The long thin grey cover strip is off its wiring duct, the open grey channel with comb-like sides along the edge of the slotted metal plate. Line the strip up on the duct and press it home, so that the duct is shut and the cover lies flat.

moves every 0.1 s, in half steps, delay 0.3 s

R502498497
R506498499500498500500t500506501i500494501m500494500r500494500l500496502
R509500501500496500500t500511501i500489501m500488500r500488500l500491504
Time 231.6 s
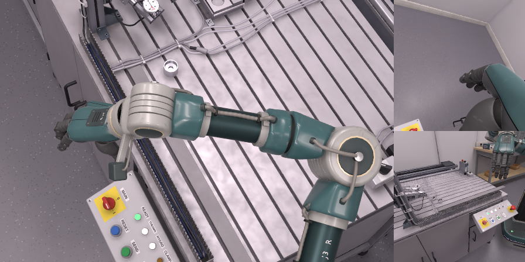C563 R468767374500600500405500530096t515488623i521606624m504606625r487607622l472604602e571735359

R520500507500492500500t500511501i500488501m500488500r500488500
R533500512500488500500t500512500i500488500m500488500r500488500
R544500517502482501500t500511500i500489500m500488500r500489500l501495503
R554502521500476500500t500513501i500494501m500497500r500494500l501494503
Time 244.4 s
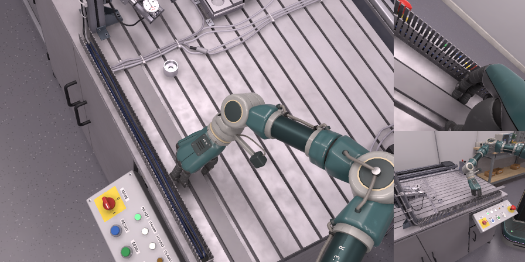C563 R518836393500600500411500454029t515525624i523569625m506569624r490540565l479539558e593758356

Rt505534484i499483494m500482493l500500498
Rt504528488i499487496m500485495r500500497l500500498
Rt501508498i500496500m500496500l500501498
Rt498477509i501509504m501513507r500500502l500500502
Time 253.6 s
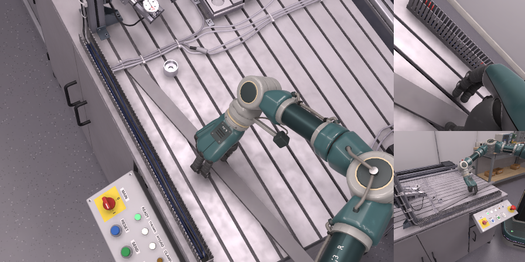C563 R528835400499600500420499441043t515518624i524576625m506576625r490541561l478540555e592759356

R503500500
R503494500r500500502l500500501
R503488500t500497501r500499501l500499501
R501486498t500501501r500499501
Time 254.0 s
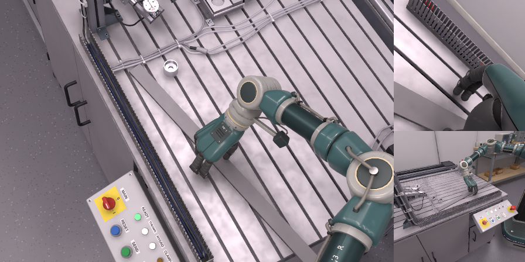C563 R528835400499600500420499441051t515512624i524577625m506577625r490541564l478540558e592759356

R501486496t500508500
R501490496t500508500l501500501
R500492497
Rt500503500
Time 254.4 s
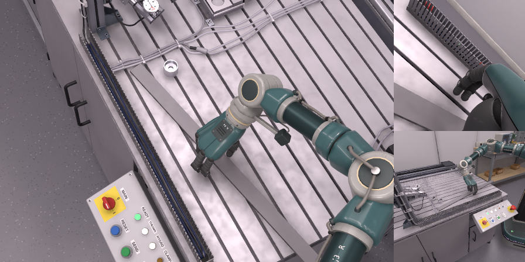C563 R529833400499600500420499441054t515508625i524577625m506577625r490540566l478539559e593758356

hold
R500500497
hold
Rt499497500i499504501m500496498
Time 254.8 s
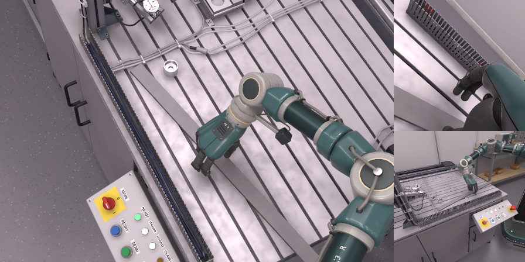C563 R529832400499600500420499441046t516516625i524577625m506577625r490540566l479539560e593758356

Rt499489501i497513502m499480488
Rt500479500i495521500m499472472
Rt500476499i494522498m500472458
Rt500482498i494516497m501486463
Rm501495481
Rm501498493
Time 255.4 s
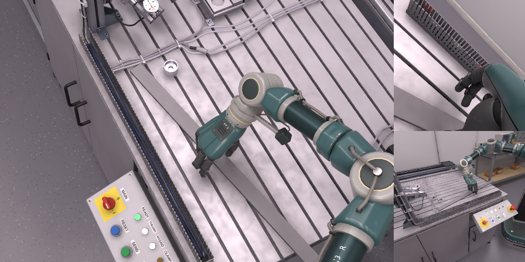C563 R529832400499600500420499440053t515506625i521590627m505558612r490540566l479539560e593758356

Rm500500497
hold
Rm500501498
hold
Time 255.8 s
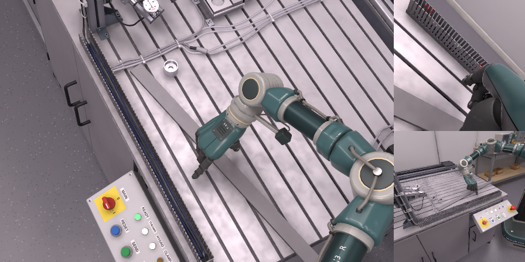C563 R529832400499600500420499440070t515488623i515604624m506543577r490540566l479539560e593758356

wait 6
Rt500507502i500497501
Rt500513501i499492501
R500498500t501515500i500488501
R502500501t500511497i500490500
R503500502501498498500t500509492
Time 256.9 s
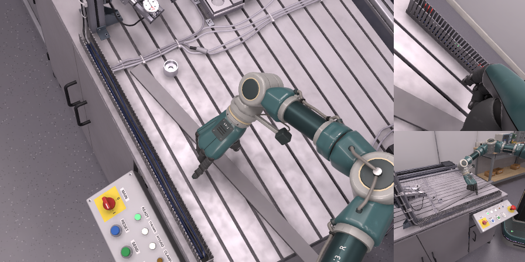C563 R529832400499600500420499440067t515491624i515602625m506544574r490540566l479539560e593758356

R504500501t500512484i500493491
R503500502500498500500i500489484
R503500502500498500500t500504491i501489483
R503500502t500500498i501496494
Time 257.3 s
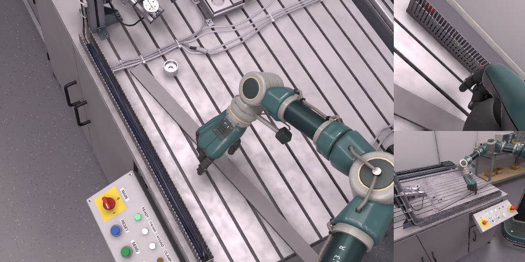C563 R530832401500600500420500440044t515508620i515590625m506544574r490540566l479539560e593758356

R506500502500498500500t501505498i500501503m500500498r500500499l500500499
R506500502500498500500t500502499i500500498m500499500r501500500l500499500
R505500503500496500500t500501500i500499498m500499500r500501500
R503502502t500502500i501496496m500500498r500501498l500500498
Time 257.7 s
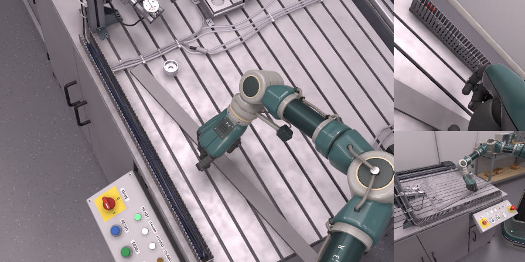C563 R530832401500600500421500439031t516515608i516578610m506544574r490540566l479539560e592759356

R503504502501498498500t500500499i500499498m500501500r499500500l500501500
R503504502501498498500t500502499i500500499
R503502502t500499499i500501499m500500502r500500501
R503502500500498500500t500499500
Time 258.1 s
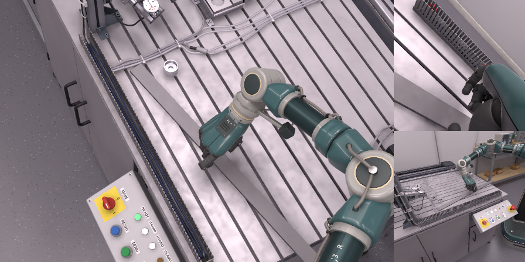C563 R531833402500600500422500437027t516518607i516576609m506543573r490541565l478539559e591759357

R503504500
R503504500
R501504498
R501506498
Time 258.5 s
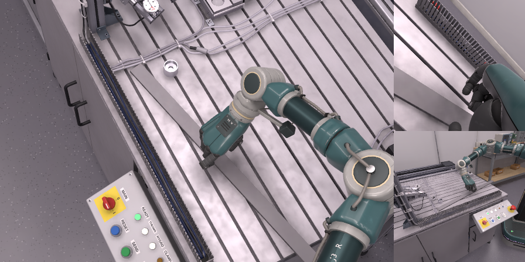C563 R532833403500600500423500436028t516518606i516577607m506543574r490541566l478540560e591759357

R500508497
R501508498
R500508497
R501508498
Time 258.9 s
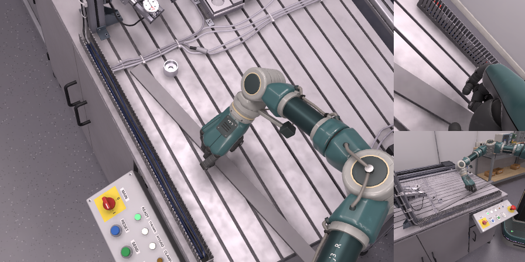C563 R532835403500600500423500436028t516517607i516577607m506543574r490541566l478540560e590760357

R500506497
hold
R500500497
hold
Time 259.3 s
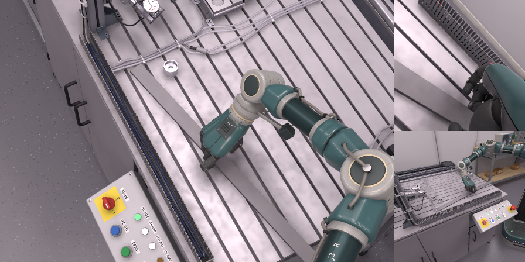C563 R532837403500600500423500436028t516517607i516577607m506543574r490541566l478540560e590760358

hold
R498504499
R500508500
R501512498
R500512497
